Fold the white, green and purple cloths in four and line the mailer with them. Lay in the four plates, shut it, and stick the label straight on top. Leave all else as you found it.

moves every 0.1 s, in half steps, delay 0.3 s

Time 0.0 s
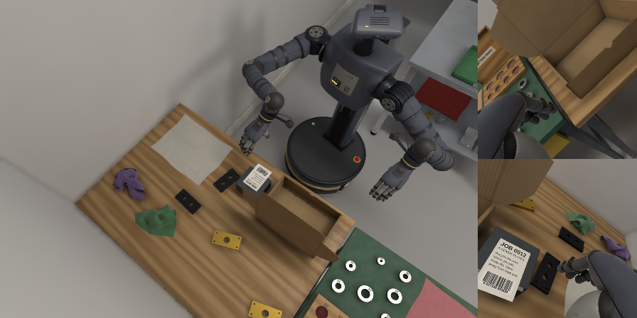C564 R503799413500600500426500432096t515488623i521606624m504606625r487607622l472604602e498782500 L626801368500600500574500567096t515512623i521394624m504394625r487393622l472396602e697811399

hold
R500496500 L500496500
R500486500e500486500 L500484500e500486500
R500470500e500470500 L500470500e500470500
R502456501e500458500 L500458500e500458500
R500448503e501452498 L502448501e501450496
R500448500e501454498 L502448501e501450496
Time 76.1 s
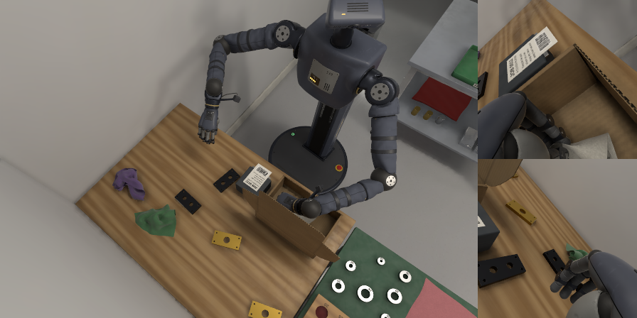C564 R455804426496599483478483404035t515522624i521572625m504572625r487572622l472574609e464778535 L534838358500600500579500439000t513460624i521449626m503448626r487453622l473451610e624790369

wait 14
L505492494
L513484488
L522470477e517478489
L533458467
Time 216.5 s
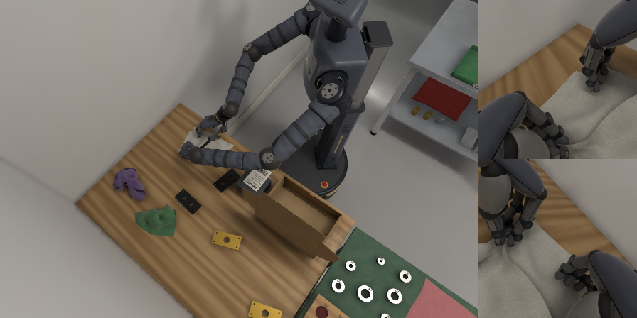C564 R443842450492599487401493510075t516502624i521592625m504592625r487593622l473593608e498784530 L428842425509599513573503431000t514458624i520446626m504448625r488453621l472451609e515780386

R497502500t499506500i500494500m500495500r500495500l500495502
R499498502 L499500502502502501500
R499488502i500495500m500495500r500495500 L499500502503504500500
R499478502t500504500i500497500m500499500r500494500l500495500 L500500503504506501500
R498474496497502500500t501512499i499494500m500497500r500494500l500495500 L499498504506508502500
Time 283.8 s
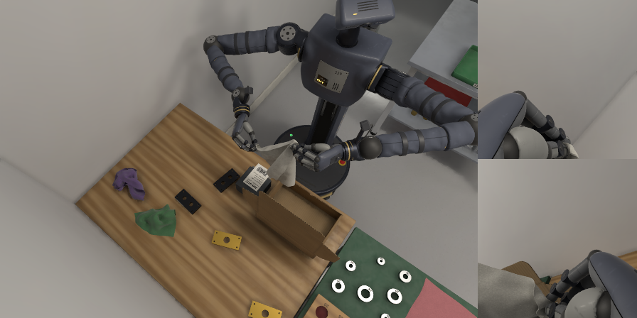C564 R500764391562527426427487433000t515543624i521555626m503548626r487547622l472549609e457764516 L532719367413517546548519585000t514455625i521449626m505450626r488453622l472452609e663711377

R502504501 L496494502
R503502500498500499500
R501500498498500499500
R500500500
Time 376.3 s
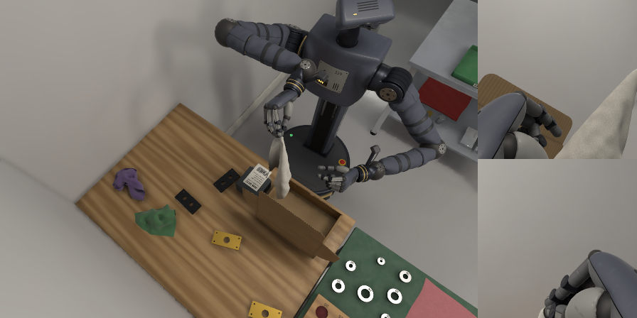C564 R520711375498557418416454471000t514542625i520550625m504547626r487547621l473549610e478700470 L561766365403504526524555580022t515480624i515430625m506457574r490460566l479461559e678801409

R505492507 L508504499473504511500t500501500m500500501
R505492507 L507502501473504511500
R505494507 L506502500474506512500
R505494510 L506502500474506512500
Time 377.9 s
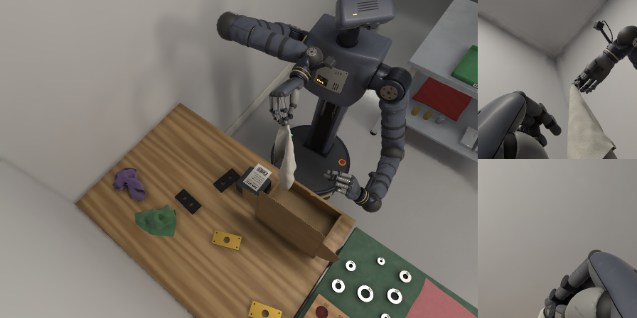C564 R524705381498557418416454471000t514542625i520550625m504547626r487547621l473549610e480695473 L567768364408495538499599510022t515479624i515428625m506456574r490460566l479461560e648817409

hold
hold
hold
R502496501 L502502501489502504500
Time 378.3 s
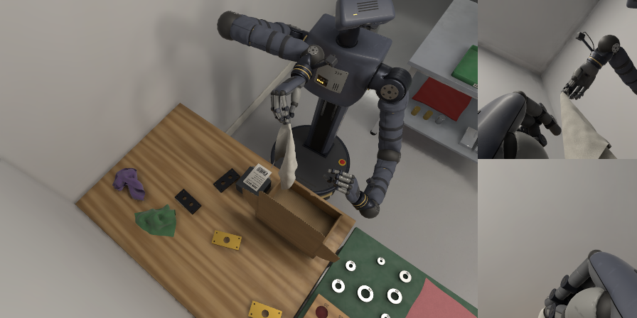C564 R525704382498557418416454471000t514542625i520550625m504547626r487547621l473549610e480695473 L567769365409495540494600500022t515479624i515428625m506456574r490460566l479461560e645816407

R503494505 L502504501478502510500
R503494505 L499506502473502514500
R503496505 L497506503473504514500
R503496505 L497504503474504515500
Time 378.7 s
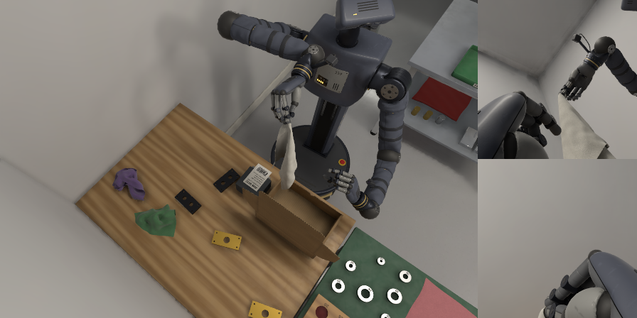C564 R525703382498557418416454470000t514542625i520550625m504547626r487547621l473549610e481695473 L567769365409494542490599492022t515479624i515428625m506456574r490460566l479461560e644816405

R503496505 L497504503474502515500
R503496505 L498504506474502515500
R503494505 L496504505474502515500e469492484
R503494505 L495506506474502515500
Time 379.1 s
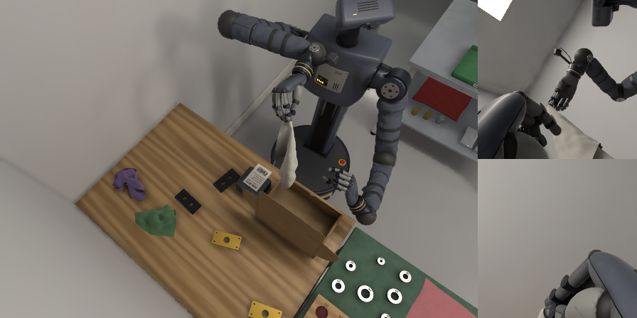C564 R526703383498557418416454471000t514542625i520550625m504547626r487547621l473549610e481694473 L567770365411493545479594473022t515479624i515428625m506456574r490460566l479461560e638814401

R503496505 L495504506476502516500
R505496504 L494506508476502516500
R503496503 L494506508476502516500
R502496504 L492506509476502516500
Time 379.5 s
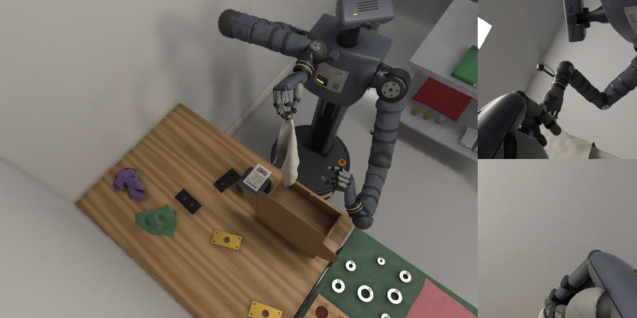C564 R527702384498557418416454471000t514542625i520550625m504547626r487547621l473549610e481694474 L566771367412490547467584457022t515479624i515428625m506456574r490460566l479461560e632812398

R502496504e502492507 L491508508476502516500e487488484
R502494504 L488508508476500516500e497484479
R502494504 L491508508476500516500e504482477
R505496504 L491508508476500516500e504482477
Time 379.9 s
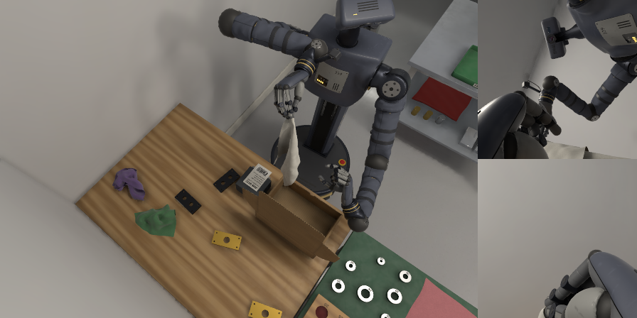C564 R527701385498557418416454470000t514542625i520550625m504547626r487547621l473549610e482693474 L564773369414488550457570443022t515479624i515428625m506456574r490460566l479461560e628810395

R503498503 L488510508475500518500e502482479
R502498504 L485508508475502518500e501480477
R502496504 L487508510477502518500e502480479
L488508511477500518500e504482483
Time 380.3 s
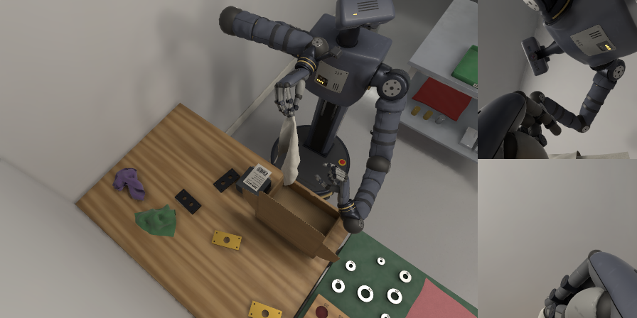C564 R528700385498557418416454471000t514542625i520550625m504547626r487547621l473549610e482692475 L562775371416486553449552432022t515479624i515428625m506456574r490460566l479461560e629806390

R503496503 L485508511475500518500e510478479
R503496503 L485510511475500518500e513476475
R503496503 L485510511477500518500e512476476
L485510511477500518500e510476479
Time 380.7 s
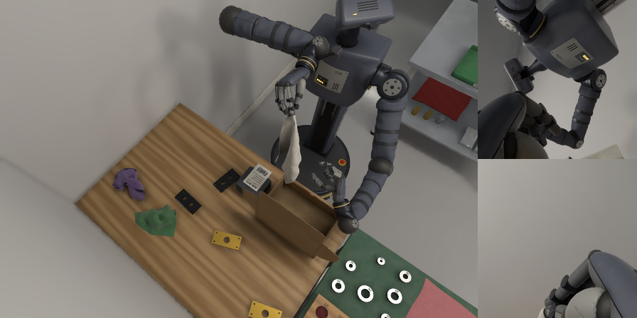C564 R528700386498557418416454470000t514542625i520550625m504547626r487547621l473549610e482691475 L559776373419484556442532425022t515479624i515428625m506456574r490460566l479461560e629802386

R500498503 L485508511479502516500e504478483
L488508508483500511500e502484486
L492504504489500507500e502490491
L497502503495500503500e501494496
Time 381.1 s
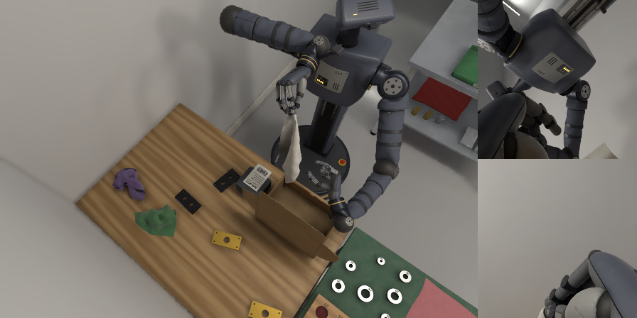C564 R529699386498557418416454470000t514542625i520550625m504547626r487547621l473549610e483691475 L556779375421483559439511422022t515479624i515428625m506456574r490460566l479461560e631797381

hold
hold
L500500500
hold
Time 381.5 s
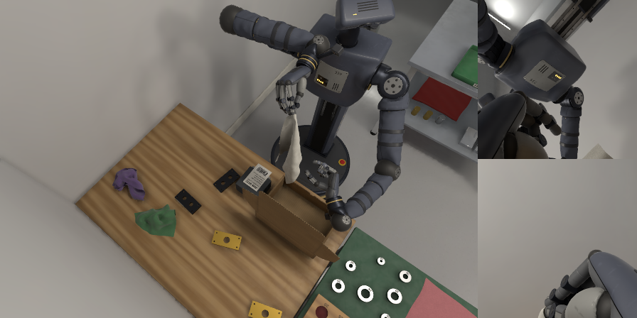C564 R529699387498557418416454470000t514542625i520550625m504547626r487547621l473549610e483691475 L555779376422483560439505421022t515479624i515428625m506456574r490460566l479461560e632796380

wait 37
L500500503500496500500
R497500497 L502500507502492501500e528500500
R495500493 L507500514500482503500e553502505
R493500489 L509500518500476503500e564512517
R493498489 L509502521500472503500
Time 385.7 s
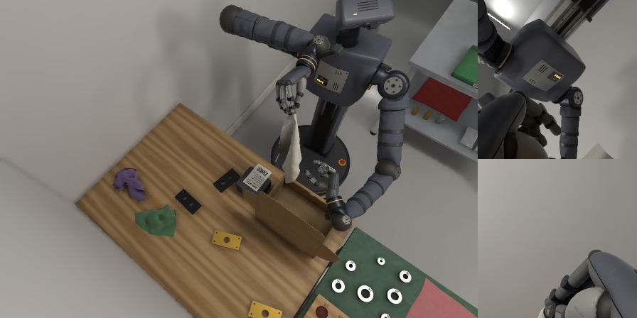C564 R529699386498557418416454470000t514542625i520550625m504547626r487547621l473549610e483691475 L555779376421483558440505420022t515479624i515428625m506456574r490460566l479461560e634796380

R492498488 L506502521502470504500
R491500489 L503502521500470506500
R491502489 L500502521499470504500
R492500491 L499504520500470503500
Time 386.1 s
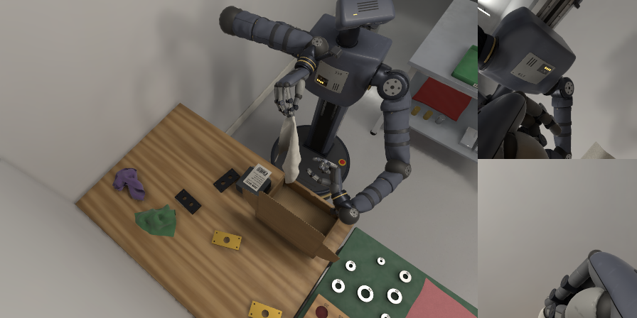C564 R527699384498557418416454470000t514542625i520550625m504547626r487547621l473549610e482692475 L556780380412481543456504410022t515479624i515428625m506456575r490460566l479461560e648799385

R492500491 L499502520500470503500
R492500491 L497502519500470503500
R494498492 L493502518499470504500
R495498493 L490502515499472504500
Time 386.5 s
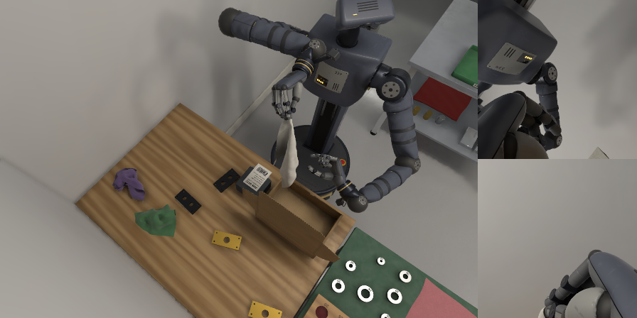C564 R525699382498557418416454470000t514542625i520550625m504547626r487547621l473549610e481693474 L556780383405479522477503403022t515479624i515428625m506456575r490460566l479461560e659802393

R495500493 L490502515500472503500
R495500493 L487504515500470503500
R497498495 L486504514499470502500
R495500496 L484502516497470503500
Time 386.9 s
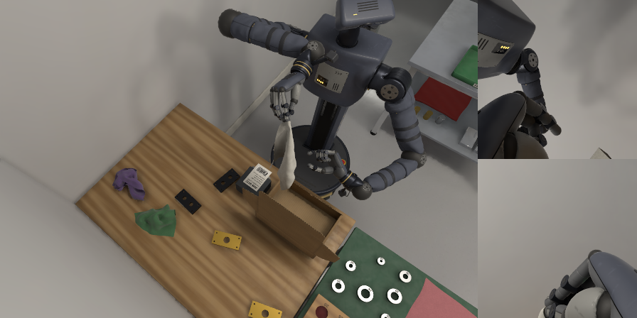C564 R524699380498557418416454471000t514542625i520550625m504547626r487547621l473549610e481694473 L554780386403476501499502400022t515479624i515428625m506456575r490460566l479461560e666805401

R495500496 L483502514497470503500
R494500495 L480502514497470503500
R495500493 L477502515499470502500
R495500496 L474502515499470502500
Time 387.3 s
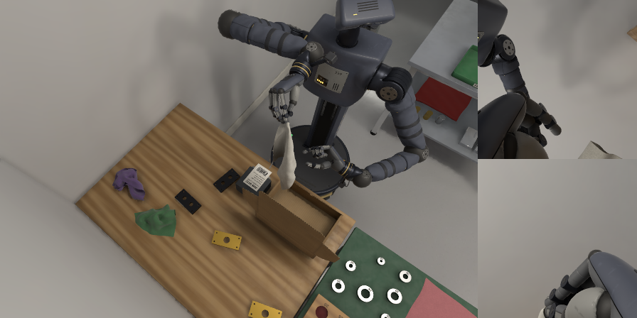C564 R523699379498557418416454470000t514542625i520550625m504547626r487547621l473549610e481694473 L551781388406474479521502402022t515479624i515428625m506456575r490460566l479461560e670808409

R497500497 L474502512497470503500
R497498497 L473502511497470503500
R497498497 L470502511499472502500
R497500497 L468500510499472502500
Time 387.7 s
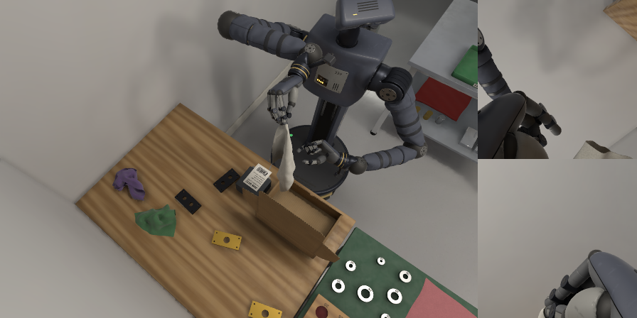C564 R522699378498557418416454470000t514542625i520550625m504547626r487547621l473549610e481695473 L546781390413473459543501410022t515479624i515428625m506456575r490460566l479461560e670810414

R497502497 L471498510497474503500
R498502496 L479500506497480503500e490464431
L487502502498488499500e491472448
L494502500498494499500e495486475
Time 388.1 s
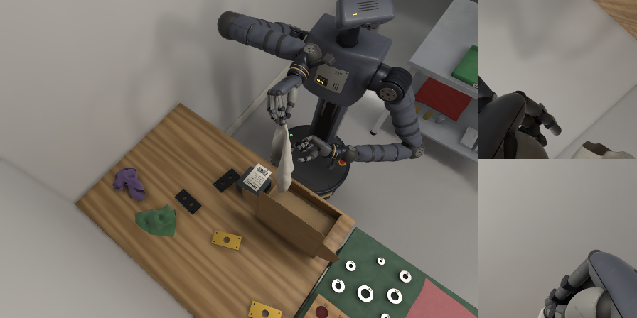C564 R521699377498557418416454471000t514542625i520550625m504547626r487547621l473549610e480695473 L540781392425470441561501421022t515479624i515428625m506456575r490460566l479461560e668808408

L499502502500498500500e498496493
Le498498499
hold
hold
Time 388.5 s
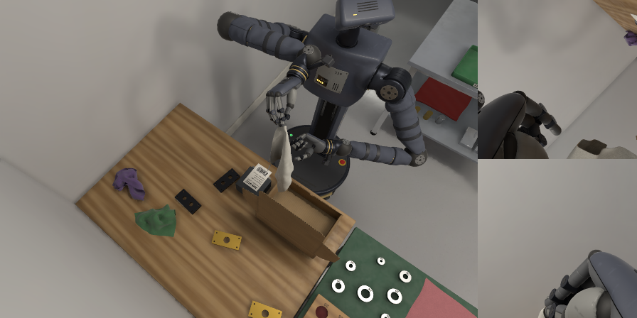C564 R521699377498557418416454471000t514542625i520550625m504547626r487547621l473549610e480695472 L537781392430469436568500426022t515479624i515428625m506456575r490460566l479461560e667805401

hold
hold
hold
hold
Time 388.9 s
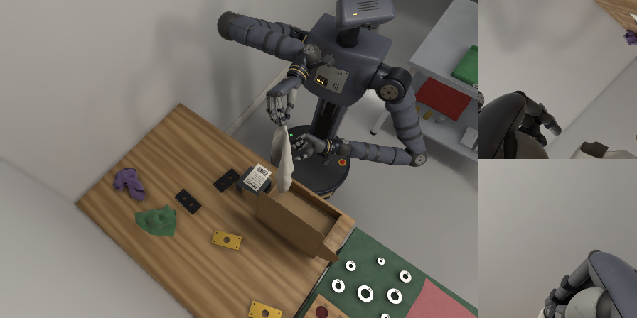C564 R521699377498557418416454470000t514542625i520550625m504547626r487547621l473549610e480695472 L537782392430469436568500426022t515479624i515428625m506456575r490460566l479461560e667805401

hold
hold
hold
hold
hold
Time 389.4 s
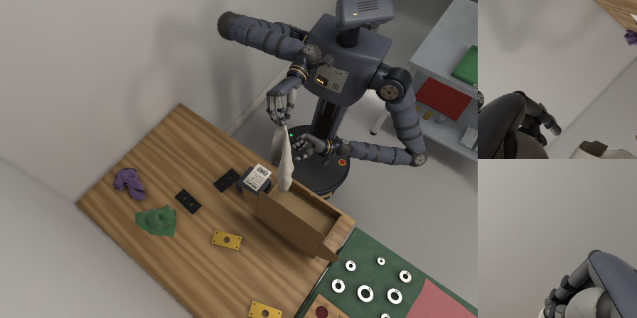C564 R521699377498557418416454471000t514542625i520550625m504547626r487547621l473549610e480695473 L537782392430469436568500426022t515479624i515428625m506456575r490460566l479461560e667805401

hold
hold
hold
hold
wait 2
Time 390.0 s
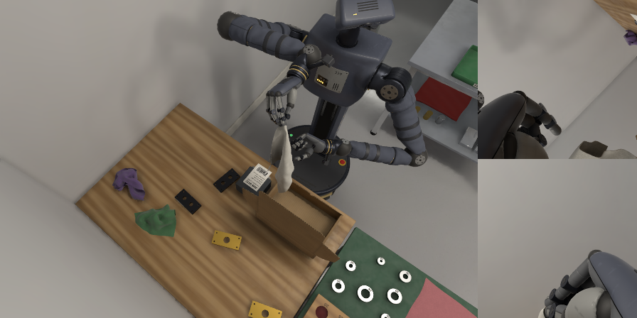C564 R521699377498557418416454471000t514542625i520550625m504547626r487547621l473549610e480695473 L537782392430469436568500426022t515479624i515428625m506456575r490460566l479461560e667805401

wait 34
R500500500500496503500 L503500500500502500500
R500500503499492504500 L506500500500504500500
R500500503497486510500e486504520 L512498502500506500500
R499498504494482516500 L517498501501508498500
R500498506495478519500 L520500501501510498500e509528560
R502500504493476520500 L520502501500510500500e504532569
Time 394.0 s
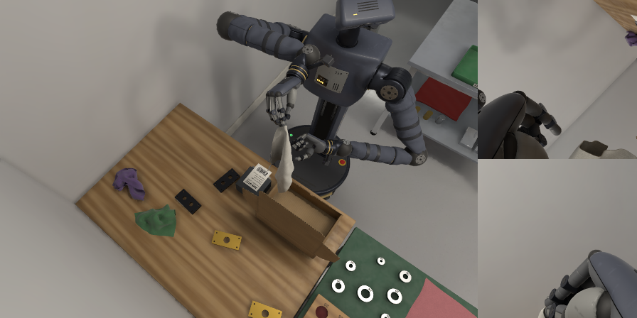C564 R521699377500557418419452467000t514542625i520550625m504547626r487547621l473549610e479696475 L538782392429469437566500425022t515479624i515428625m506456575r490460566l479461560e668806405

R500502503493476520500 L520502498500510500500e506522552
R499502502493478520500 L520500498500510500500e507510532
R499502502492478519500 L518500497501512498500e508504522
R500500503492478519500m501494496 L518500497501512498500e507500514
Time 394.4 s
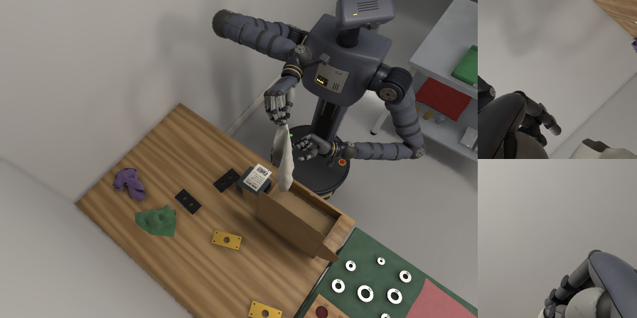C564 R522699377505553415433439458000t514542625i520550625m504547626r487547621l473549610e473700480 L542782393424470442560500420022t515479624i515428625m506456575r490460566l479461560e670811416

R500500503490478521500 L517500496500510500500
R500500503490478521500 L515500494500510500500
R500500503492478519500 L514500493501510498500
R500500503492478519500 L515500492501510498500
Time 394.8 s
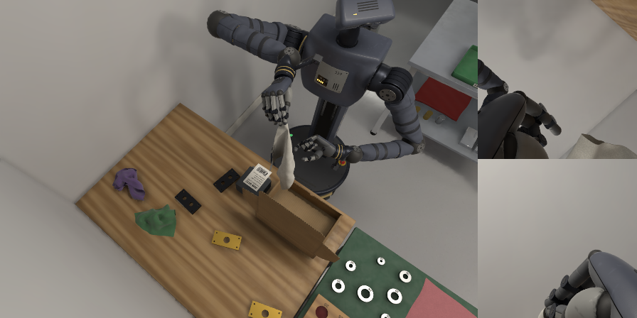C564 R522699378511550414451428452000t514543625i520550625m504548626r487547621l473549610e468704485 L546782392419471449553500415022t515479624i515428625m506456575r490460566l479461560e672812420

R500502503489480519500 L515500492500512500500
R500502503489480519500 L512500492500512500500
R499500502489478519500 L511500491500510500500
R497498500489478519500 L511500491500510500500
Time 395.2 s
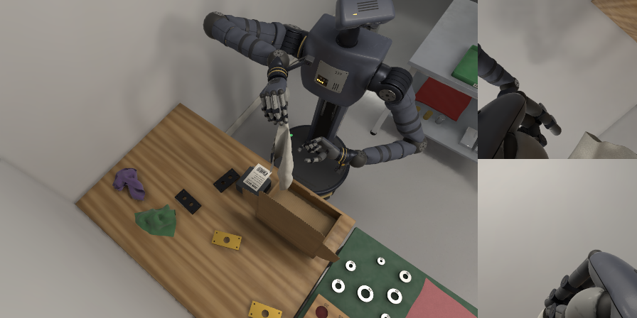C564 R522699378518546413471418450000t514543625i520550625m504548626r487547621l473549610e464710489 L549782391415472455546500411022t515479624i515428625m506456575r490460566l479461560e673811420

R500500503489478519500 L510502488501512498500
R500500503487480518500 L510502488500512497500
R500500503486480520500 L512502489500510497500
R500502503486480520500 L512502489500510500500
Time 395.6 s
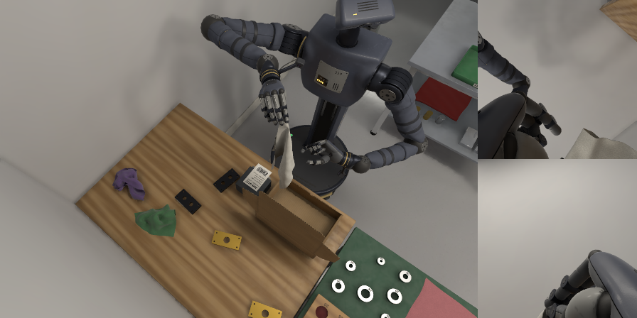C564 R522699379525543413491412454000t513543624i520549625m504548626r487547621l473549610e461715492 L552782389411472463539500408022t515479624i515428625m506456575r490460566l479461560e673810417

R500502503486480520500 L512504489500512500500
R500500503486478520500 L511502491500512500500
R499500502486480520500 L509502489501512498500
R499500502486480520500 L509500489501512498500
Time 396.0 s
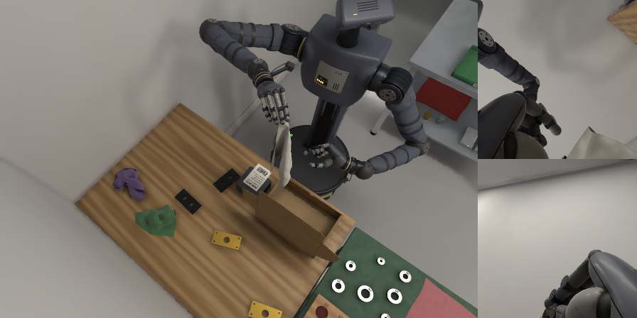C564 R523699379531538413511408463000t513543624i520549625m504549627r487547621l473549610e459722493 L554783387408473470531500405022t515479624i515428625m506456575r490460566l479461560e673809415

R502500501485480518500 L509500489501510498500
R502500501485482518500 L509502489498510499500
R500502503483482517500 L508500491498512499500
R500502503483482517500 L506500490501512498500
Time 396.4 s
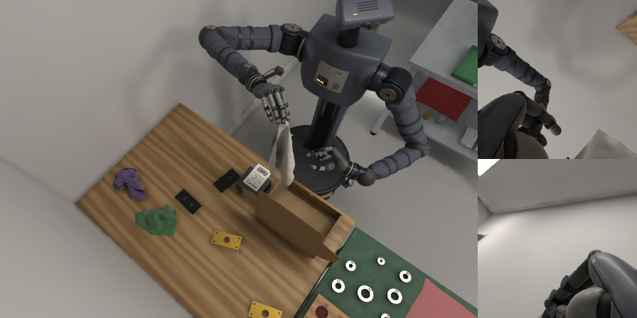C564 R523699380539535415530408476000t513543624i520548625m504549627r487547621l473549610e458729491 L556783385406474478522500402022t515479624i515428625m506456575r490460566l479461560e673807411

R499502502483484517500 L503500490501512498500
R500500503483484517500e505530473 L505498491500512500500
R502500504483482517500 L506498490500510500500
R502500501483482517500 L506498490498510499500
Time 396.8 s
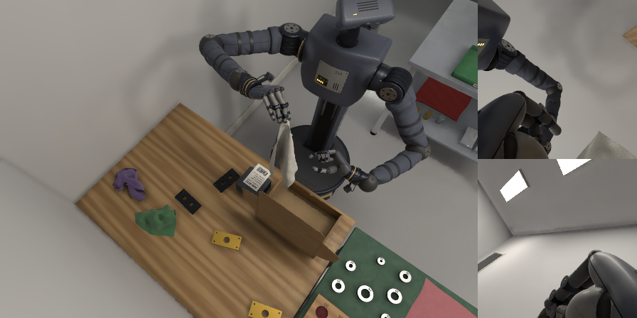C564 R523699380545530416544411492000t513543624i520548625m504549627r487547621l473549610e458736487 L558783383404475487514500401022t515479624i515428625m506456575r490460566l479461560e671806407

R502500501480484517500 L503500490500512497500
R502500501480484517500 L503500490501512498500
R500502500481484516500 L502500491500512500500
R500502500481484516500 L501500490500512500500
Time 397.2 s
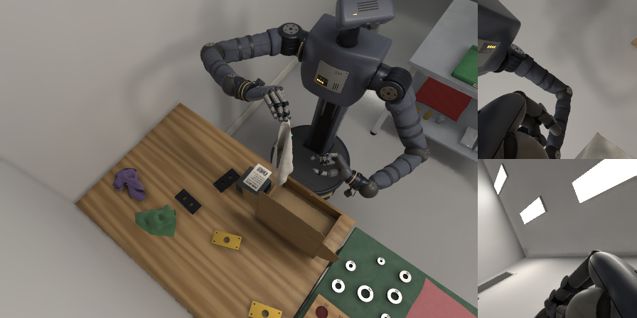C564 R524699381552526419556418510000t513543624i520548625m504549627r487547621l473549610e459741481 L559783381403476495506500400022t515479624i515428625m506456575r490460566l479461560e669805403

R500500503480484517500 L501500490500512497500
R500500503480482517500 L501500490500512497500
R502500501480484514500 L501498490500510500500
R502500501481486513500 L499498492500510500500
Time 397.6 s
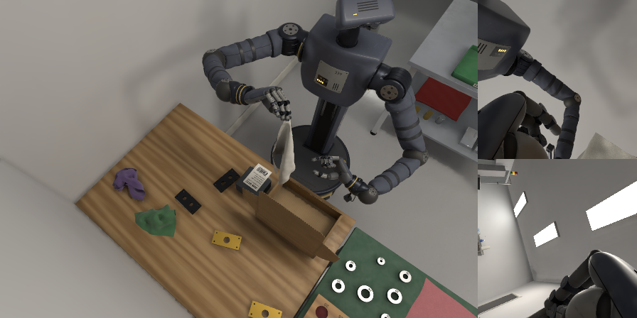C564 R524699381559521422563428528000t512543624i520548625m504549627r487547621l473549610e461743475 L559783379403476503496500400022t515479624i515428625m506456575r490460566l479461560e665804399

R500500500485488511500 L498500493498508499500
R500500500491492508500
L500500500500502500500
hold
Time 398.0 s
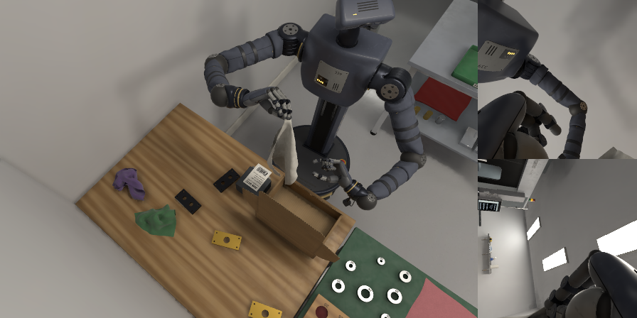C564 R524699382565517426567440545000t512543624i520548625m504549627r487547621l473549610e463742470 L559783378403477511488500401022t515479624i515428625m506456575r490460566l479461560e662803395

hold
hold
hold
hold
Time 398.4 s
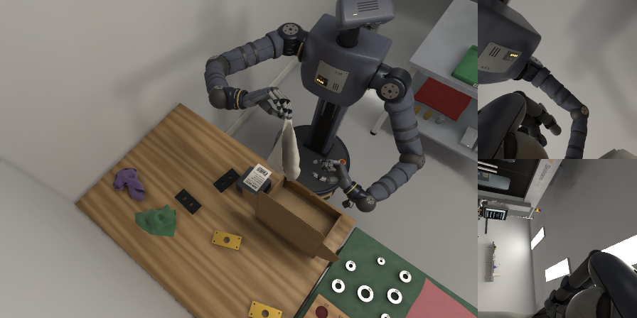C564 R524699382567517427567443548000t512543624i520548625m504549627r487547621l473549610e464742469 L559783378403477513487500401022t515479624i515428625m506456575r490460566l479461560e661803395

hold
hold
hold
hold
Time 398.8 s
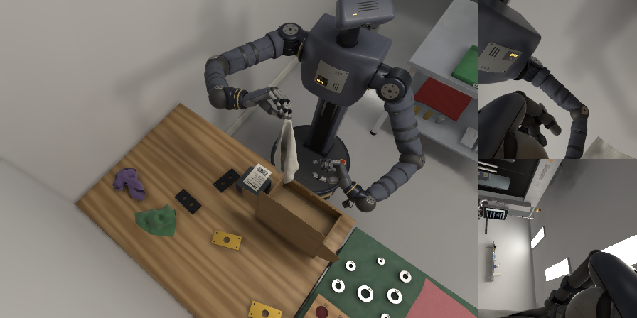C564 R524699382567517427567443548000t512543624i520548625m504549627r487547621l473549610e464742469 L559783377403477513487500401022t515479624i515428625m506456575r490460566l479461560e661803395

hold
hold
hold
hold
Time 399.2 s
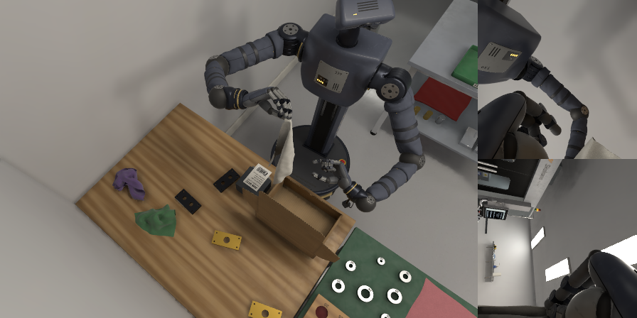C564 R524699382566517427567443548000t512543624i520548625m504549627r487547621l473549610e464742469 L559783377403477513487500401022t515479624i515428625m506456575r490460566l479461560e662803395

hold
hold
hold
hold
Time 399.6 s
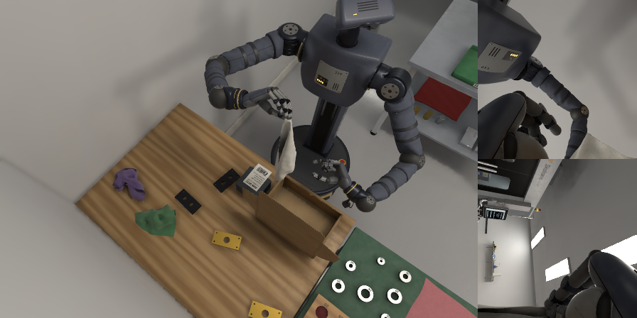C564 R524699382566517427567443548000t512543624i520548625m504549627r487547621l473549610e464742469 L559783377403478513487500401022t515479624i515428625m506456575r490460566l479461560e662803395

hold
hold
hold
hold
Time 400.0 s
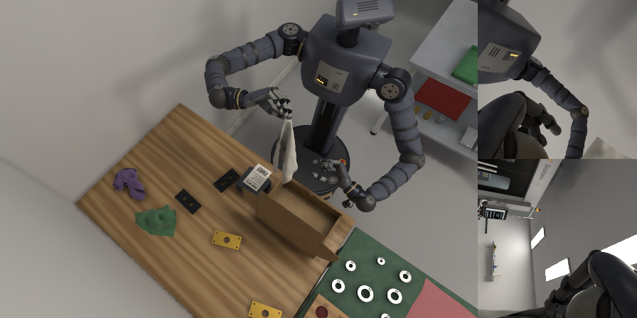C564 R524699382566517427567443548000t512543624i520548625m504549627r487547621l473549610e464742469 L559783377403478513487500401022t515479624i515428625m506456575r490460566l479461560e662803395

hold
hold
hold
hold
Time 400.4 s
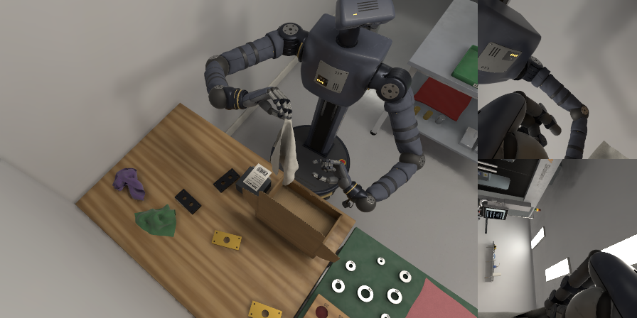C564 R524699382566517427567443548000t512543624i520548625m504549627r487547621l473549610e464742469 L559783377403477513487500401022t515479624i515428625m506456575r490460566l479461560e662803395

hold
hold
hold
hold
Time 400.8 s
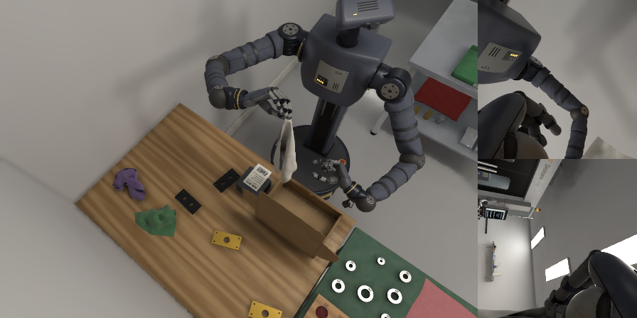C564 R524699382566517427567443548000t512543624i520548625m504549627r487547621l473549610e464742469 L559783377403477513487500401022t515479624i515428625m506456575r490460566l479461560e662803395

hold
hold
hold
hold
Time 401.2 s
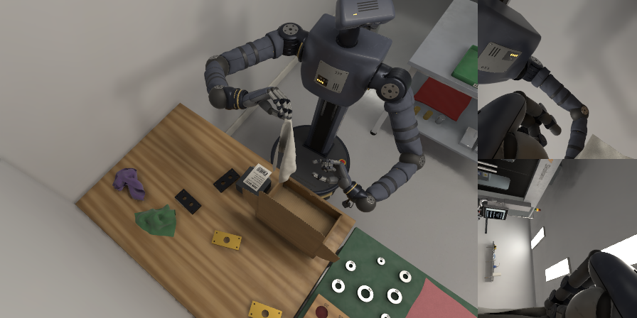C564 R524699382566517427567443548000t512543624i520548625m504549627r487547621l473549610e464742469 L559783377403477513487500401022t515479624i515428625m506456575r490460566l479461560e662803395

hold
hold
hold
hold
